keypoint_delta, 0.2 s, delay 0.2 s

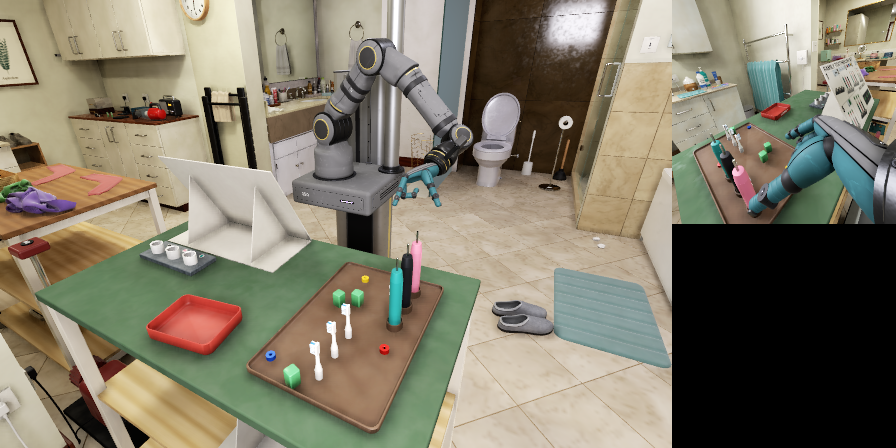R 172 309 745, -11 63 -77, -99 0 13, 60, tips 13 -10 103, 13 88 104, 5 37 62. Base. Camera 507, -2 43 90, 100 4 0

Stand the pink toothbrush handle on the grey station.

R495541469479500502522501497t500516502i500486501m500500500
